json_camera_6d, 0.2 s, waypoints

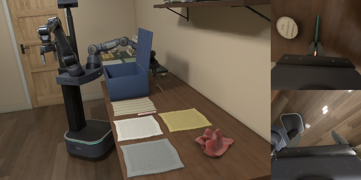R -636 -216 1802, 8 94 34, -40 34 -85, 110. L 198 -151 2469, 12 97 20, -96 16 -21, 9. Base. Camera 711, -8 -94 -33
{"right": {"position": [-0.636, -0.216, 1.802], "rotation": [0.912, 0.068, -0.405, -0.403, 0.338, -0.851], "gripper": 0.110}, "left": {"position": [0.198, -0.151, 2.469], "rotation": [0.240, 0.170, -0.956, -0.964, 0.160, -0.213], "gripper": 0.009}, "base": [0.000, 0.000, 0.000]}

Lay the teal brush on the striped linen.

{"right": {"position": [-0.636, -0.217, 1.802], "rotation": [0.912, 0.067, -0.405, -0.403, 0.337, -0.851], "gripper": 0.110}, "left": {"position": [0.194, -0.165, 2.467], "rotation": [0.238, 0.161, -0.958, -0.963, 0.165, -0.211], "gripper": 0.006}, "base": [0.000, 0.000, 0.000]}
